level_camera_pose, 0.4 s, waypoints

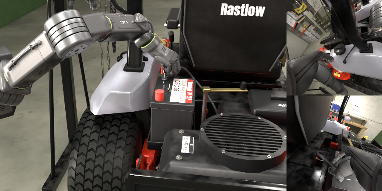R 93 462 1100, 12 93 36, 93 2 -37, 10, tips 15 31 103, 15 55 106, 3 51 105, -9 39 98, -16 29 49. L -212 284 1220, 0 100 0, -81 0 -59, 81, tips 13 10 103, 18 -89 104, 3 -90 105, -11 -90 102, -24 -88 86. Camera 1780, 0 45 89, 100 0 0
R523615525512593536593502463010t500500500i500500500m500500500r500500500l500500500 L447571555500600500419500441081t500500500i500500500m500500500r500500500l500500500

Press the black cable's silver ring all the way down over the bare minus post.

R523615525512593536593502463035t495482500i498509500m501508499r502511504l499502498
